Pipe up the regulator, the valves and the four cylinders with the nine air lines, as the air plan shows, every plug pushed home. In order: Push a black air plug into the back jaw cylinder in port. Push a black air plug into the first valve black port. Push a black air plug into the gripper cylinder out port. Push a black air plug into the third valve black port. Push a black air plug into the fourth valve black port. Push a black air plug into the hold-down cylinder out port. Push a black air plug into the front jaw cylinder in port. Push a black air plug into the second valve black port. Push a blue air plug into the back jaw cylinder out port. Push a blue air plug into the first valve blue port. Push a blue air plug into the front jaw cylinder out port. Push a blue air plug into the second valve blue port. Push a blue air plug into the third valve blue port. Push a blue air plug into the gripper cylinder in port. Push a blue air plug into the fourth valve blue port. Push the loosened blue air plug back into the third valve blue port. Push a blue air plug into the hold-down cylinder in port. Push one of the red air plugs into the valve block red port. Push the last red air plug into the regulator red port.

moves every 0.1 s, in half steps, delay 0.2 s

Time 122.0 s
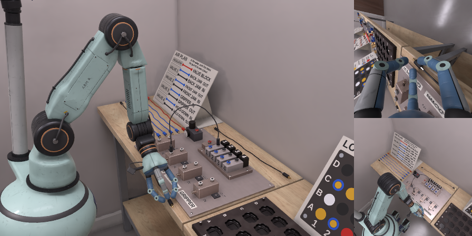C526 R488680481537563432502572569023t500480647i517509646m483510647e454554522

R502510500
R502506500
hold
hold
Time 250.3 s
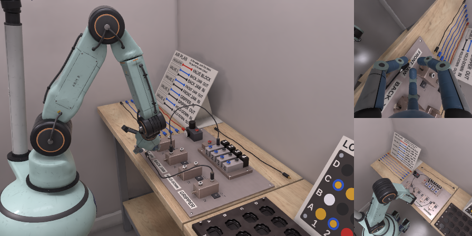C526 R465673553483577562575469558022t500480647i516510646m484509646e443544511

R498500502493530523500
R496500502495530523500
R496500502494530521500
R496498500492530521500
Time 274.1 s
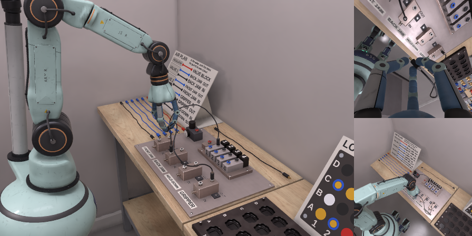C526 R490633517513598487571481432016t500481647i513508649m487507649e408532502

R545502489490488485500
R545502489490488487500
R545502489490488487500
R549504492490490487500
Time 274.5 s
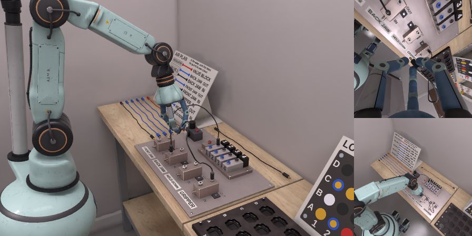C526 R500633514525595481574469440016t500481647i513508649m487507649e412532503

R548506495492490487500
R546508497492488487500
R544508501490488487500
R547508505488488485500
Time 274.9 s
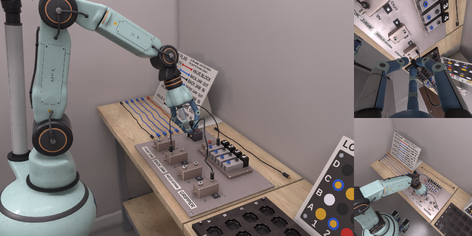C526 R510635513535591478575459449016t500481647i513508649m488507649e417534505

R546510511490488485500
R542512517492486485500
R540516520494484487500
R537518522499482488500
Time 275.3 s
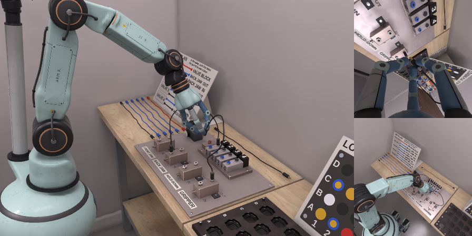C526 R522637516548585476575447461016t500481647i513508649m488507649e423535508

R537522522499482488500
R535526522499482488500
R532528520501484488500
R530530519501484490500
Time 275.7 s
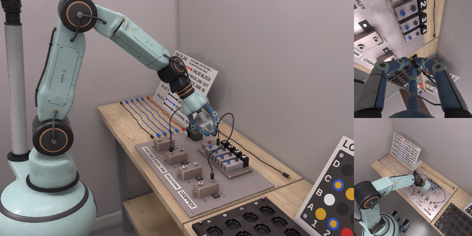C526 R530642521557580482575440471016t500481647i513508649m488507649e429538510

R530532519501484490500
R530532519499486490500
R528534519499486492500
R528532519501486492500
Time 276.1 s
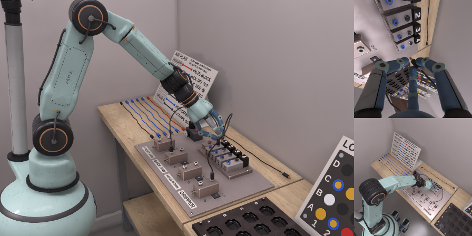C526 R537649525564576488573435479016t500481647i513508649m488507649e436541513

R530534519501486490500
R528534519499486492500
R522526516499488494500
R513516511501492494500
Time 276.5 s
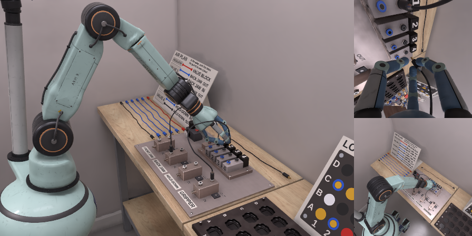C526 R542656529569573494571431486016t500481647i513508649m488507649e444545515

R507506505
hold
hold
hold
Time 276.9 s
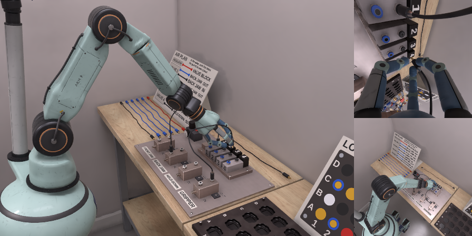C526 R544658530571571496570430488016t500481647i513508649m488507649e447547516

hold
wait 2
R500502500498500502500
R500504502497502506500
R500506504497504510500
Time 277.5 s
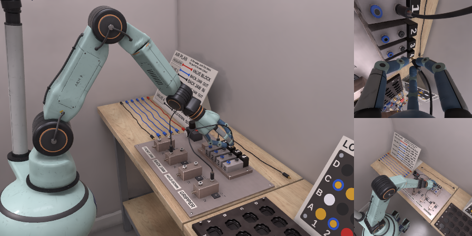C526 R544658530570571496570430488016t500481647i513508649m488507649e447547516

R498508504497504512500
R498508504497504512500
R501508506497504512500
R501508506497504512500
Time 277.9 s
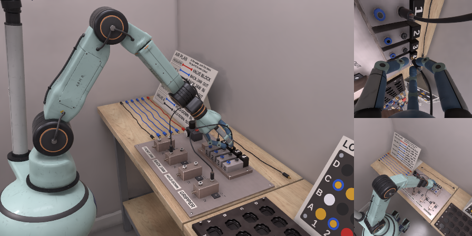C526 R544660531564576493575436487016t500481647i513508649m488507649e448548517

R498508504497504512500
R500506504497502510500
R500506504497502506500
hold
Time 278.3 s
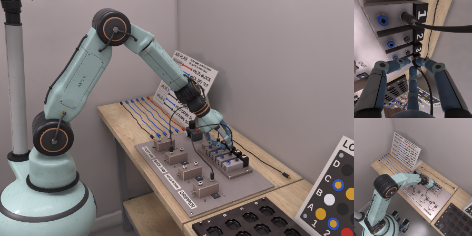C526 R544661532557581489580442487016t500481647i513508649m488507649e450549518

hold
hold
hold
hold
hold
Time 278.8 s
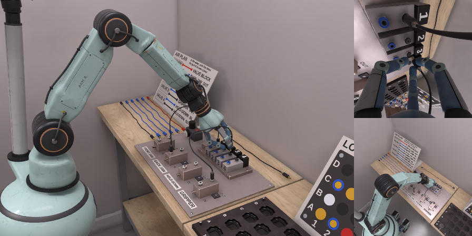C526 R544662532556582488581443486016t500481647i513508649m488507649e450550518

hold
R500502500
R500504500
R498506500
R498506500
R498506500
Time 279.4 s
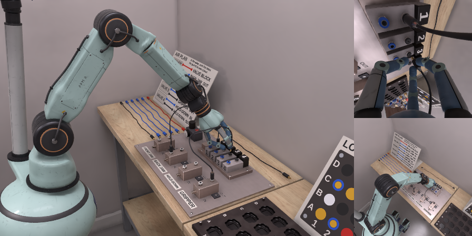C526 R544663532556582488581443487016t500481647i513508649m488507649e450550519

R498506500
R500506500
R500504500
R500502500
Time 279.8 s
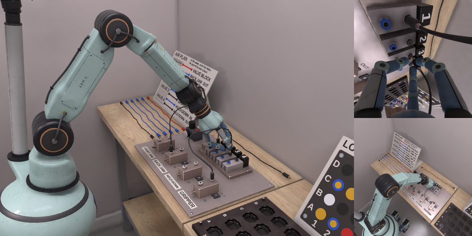C526 R543664532556582488581443487016t500481647i513508649m488507649e451551519

hold
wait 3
Rm503500499
Rm504499499
Rm505499500
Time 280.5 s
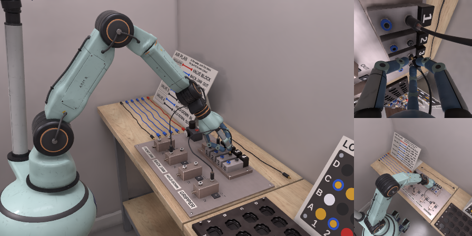C526 R543664532556582488581443487016t500481647i513508649m488507649e451551519

Rm505499500
Rm505499500
hold
hold
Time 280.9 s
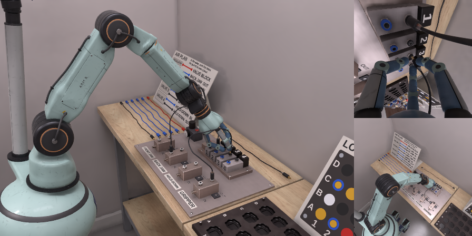C526 R543664532556582488581443487015t500481647i513508649m489506650e451551519

hold
hold
hold
hold
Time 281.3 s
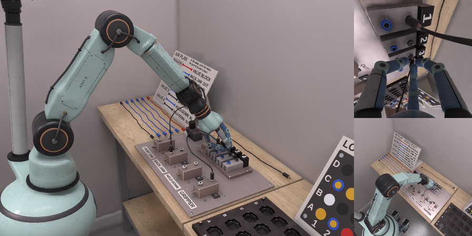C526 R543664532556582488581443487011t500481647i510508648m494505649e451551519

hold
hold
hold
hold
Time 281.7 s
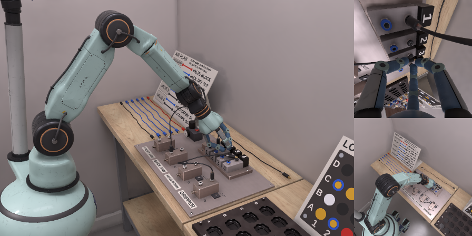C526 R543664532556582488581443487011t500481647i510508648m494505649e451551519

hold
hold
hold
hold
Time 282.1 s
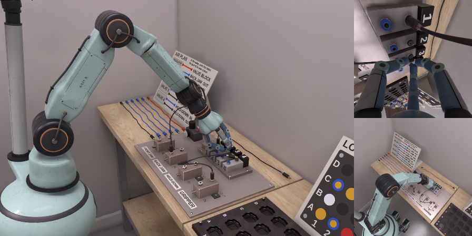C526 R543664532556582488581443487011t500481647i510508648m494505649e451551519

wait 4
R500492496496492500500i506502499m491504498
R499482492488482503500t500498500i508503499m488505498
R495474489478470504500
R493472489470458505500t500498500
R493476491466452504500
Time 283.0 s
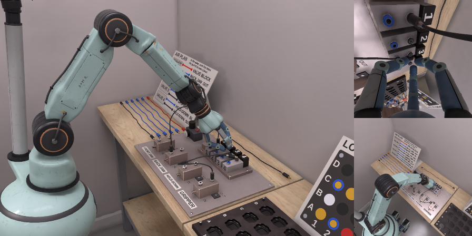C526 R543662531556582489582443498019t500480647i515509647m487508647e449549518

R493486493464450504500
R491492493462448504500
R491494493462446504500
R491494495462448504500
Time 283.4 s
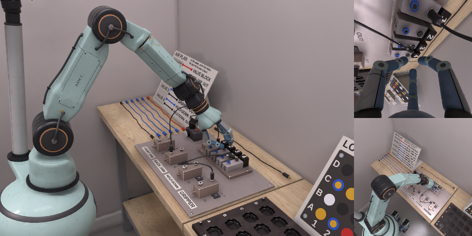C526 R541657529558581488577451541026t500479647i518511647m482510647e446546516

R491494495462448502500
R492496497462448502500
R491498495460446504500
R493498495462448504500
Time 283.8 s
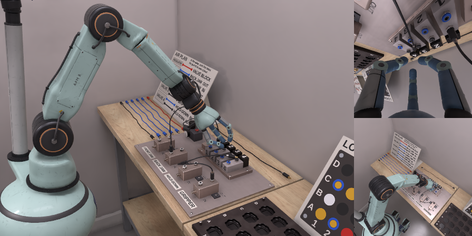C526 R540656528561579489553470579026t500479647i518511647m482510647e443545515

R493498495462448502500
R491498495462448502500
R492498497460450502500
R492502497458450503500
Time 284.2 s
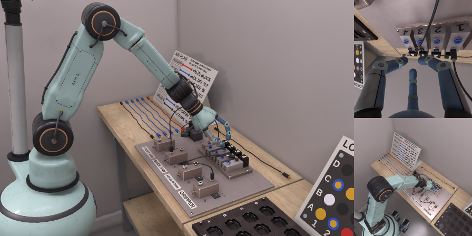C526 R538655527563577491512501599026t500479647i518511647m482510647e442544514

R492504499458452503500
R490504501458452503500
R490504501458452503500
R490506499458450503500
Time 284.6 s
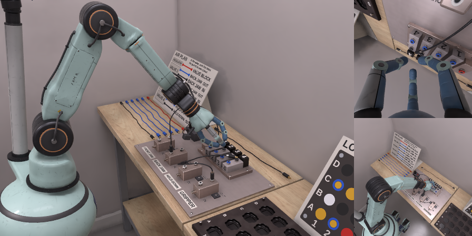C526 R536656527565576491480529594026t500479647i518511647m482510647e441543514

R490506501458450503500
R488508501458450503500
R490508503458452501500
R491510505458452501500
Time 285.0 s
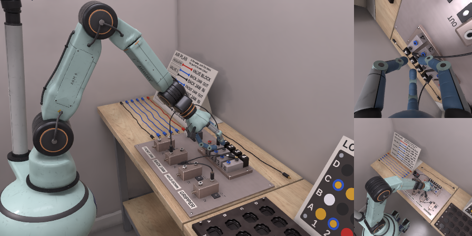C526 R534657527566574492448554566026t500479647i518511647m482510647e440543515

R491512505458452503500
R492514505462454502500
R493518507468460500500
R493528509479474496500
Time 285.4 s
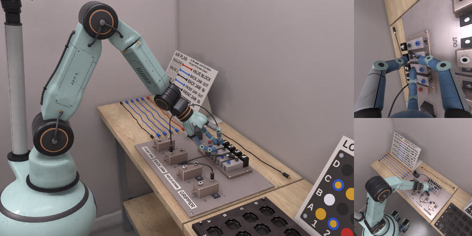C526 R532659528568573493431568524026t500479647i518511647m482510647e441544515

R495534509493488493500
R495532507499494494500
R496524504502498496500
R498514502
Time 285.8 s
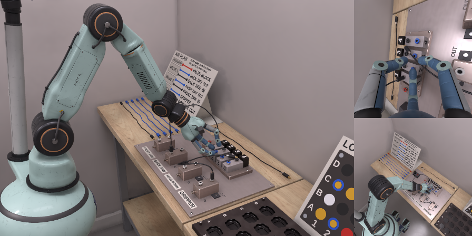C526 R531665530572570496430572503026t500479647i518511647m482510647e445547518

hold
hold
hold
hold
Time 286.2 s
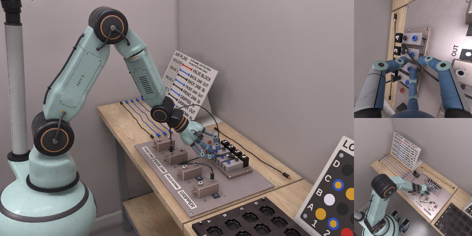C526 R531668530573569496431573503026t500479647i518511647m482510647e447548518

hold
hold
Ri497498500m503498500
hold
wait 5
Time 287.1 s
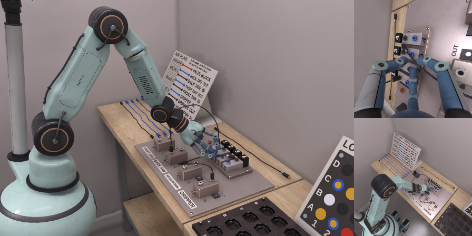C526 R531668530573569496431573503021t500479647i515509647m485509647e447548518

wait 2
R500502498
R502504496500500498500
R502506496500502498500
R502508498500502498500
R500508498500502498500
R500508498500502498500
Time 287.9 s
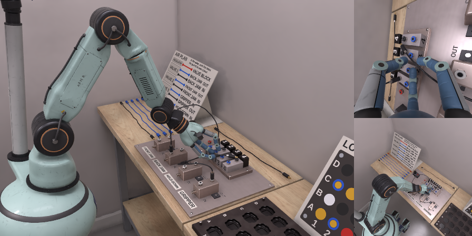C526 R531669530573568496432573504021t500479647i515509647m485509647e448549519

R500510500
R500510502
R500508500
hold
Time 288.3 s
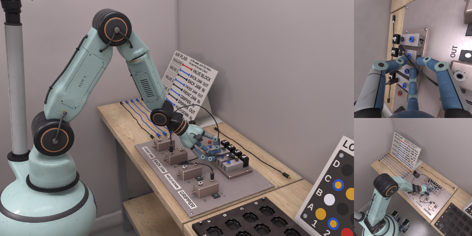C526 R531671530574567495433574504021t500479647i515509647m485509647e450550520

R500504500m500501500
Rm500502500
Rm499503500
R500500500m498504501
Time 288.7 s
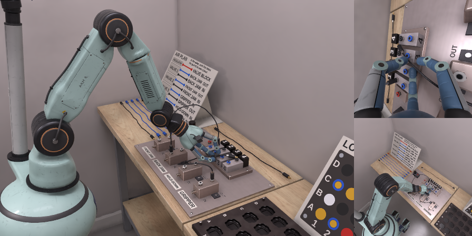C526 R531671530574567495433574504020t500479647i515509647m486508646e450550520

Rm496504502
hold
Rm495502503
Rm494501503
hold
Rm493500503
R500504500
R500506500m493499502
R500506502
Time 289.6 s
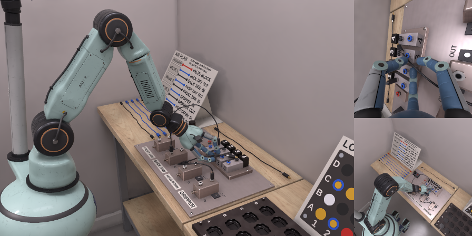C526 R530671529574567495433574504021t500479647i515509647m485509647e450550520

R500506502m494503501
Rm494506501
Rm494509502
R502502500m495512502
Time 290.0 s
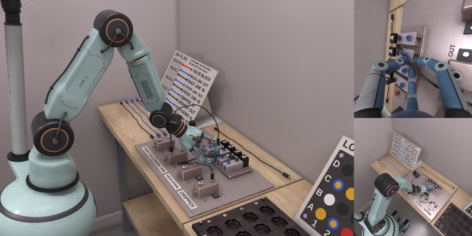C526 R530672529574567495433574505021t500479647i515509647m484506646e450551520

Rm496513503
Rm500505502
Rm503495500
Rm504492499
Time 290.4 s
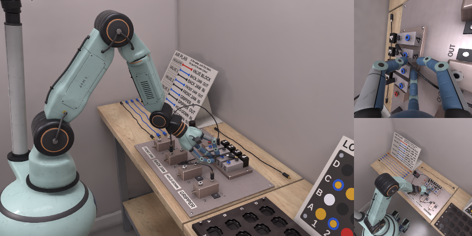C526 R530672529574567495433574504027t500479647i515509647m481517648e451551520

Rm503493498
Ri493496500m506493500
Rm505493500
Ri492496499m505492500
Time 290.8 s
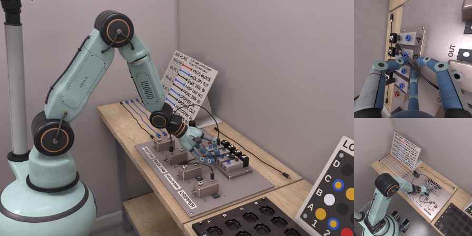C526 R530672529574567495433574504022t500479647i515509647m484511647e451551520

Rm504492500
Ri498499500m505492500
Ri499499500m506493499
Rm505499498
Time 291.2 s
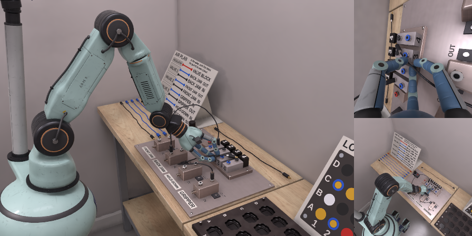C526 R530672529574567495433574504010t500479647i507505646m491503648e451551520

Rm502503499
Rm500505499
Rm499504500
hold
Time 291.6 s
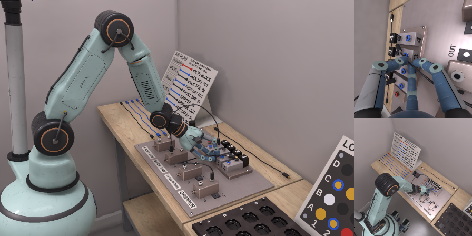C526 R530672529574567495433574504008t500479647i508504647m494502647e451551520

hold
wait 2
Rt500510501
hold
Rt500511500
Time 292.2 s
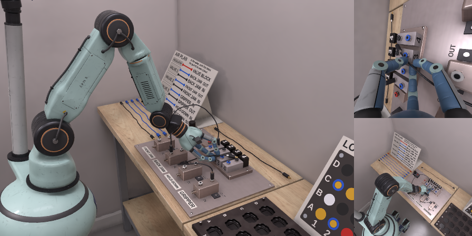C526 R530672529574567495433574504008t500480647i508504647m493504647e451551520

Rt500508499
Rt500506498
hold
hold
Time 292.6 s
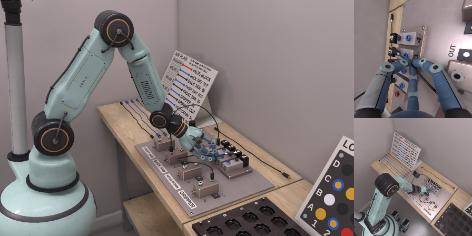C526 R530672529574567495433574504003t500489648i508504647m493505647e451551520

hold
hold
hold
R500492500
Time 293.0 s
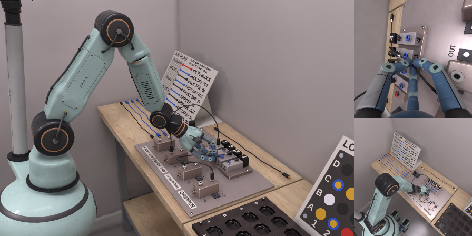C526 R530672529574567495433574504003t500489648i508504647m493505647e451551520

R502482502500500502500
R502472500
R500468500500502504500
R500466500
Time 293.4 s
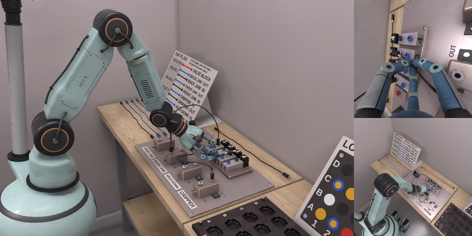C526 R530670530573568495432574504003t500489648i508504647m493505647e448549519

R502466500501502506500
R504470498501506512500
R506470497502508516500
R506472499502508518500
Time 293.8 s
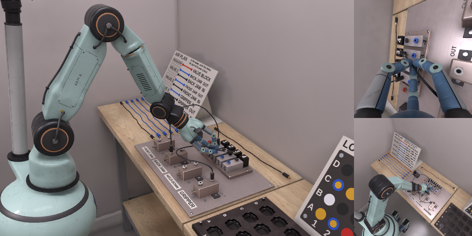C526 R531663529571570494430571506002t500490648i508504647m493505647e442545516

R506474503502508518500
R508474503504508520500
R510476501504508520500
R510478501502508520500
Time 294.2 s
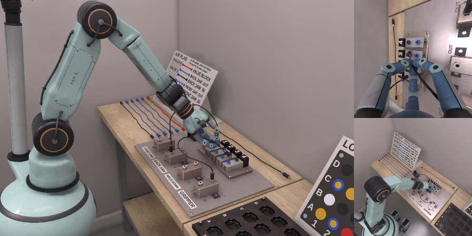C526 R532657529561579491422561512002t500490647i508504647m493505647e439542514

R510480503502508522500
R510480503504508522500
R512478503504508522500
R510480503504506518500
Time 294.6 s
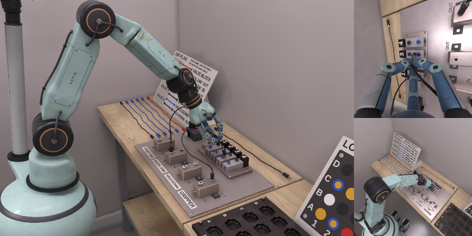C526 R534652530547587490414548518002t500490647i507504647m493505647e440543514

R508488503504504514500
R506494501501504508500
hold
hold
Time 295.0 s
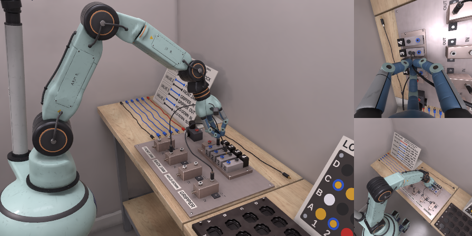C526 R536649530536593491410537523002t500490647i507504647m493505647e443544514

hold
hold
hold
hold
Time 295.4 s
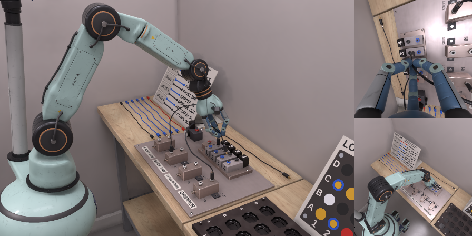C526 R536648530536593490410537524002t500490647i507504647m493505647e443544514

hold
hold
R504500502500500504500
R508500503501500506500
